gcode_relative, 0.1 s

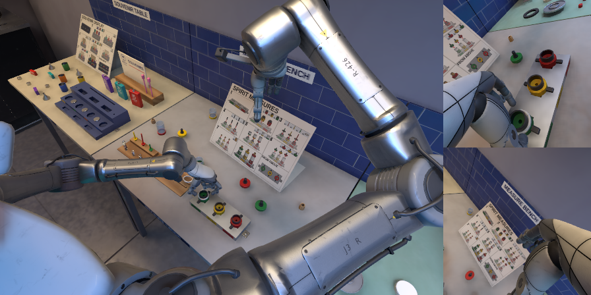R 600 -207 500, 0 0 -100, 100 0 0, 104, tips 9 -10 133, 25 112 135, 7 113 135, -11 113 131. L 564 -46 53, -17 4 -98, -49 86 12, 33, tips 14 -17 124, 16 -85 125, 7 -47 79, -11 -44 70. Base. Camera 56 -300 892, 66 24 -72, 35 -94 1

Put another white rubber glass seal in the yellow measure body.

T2 G91 G1 X-0.3 Y8.2 Z12.8 A0.0 B0.0 C0.0 S33.4
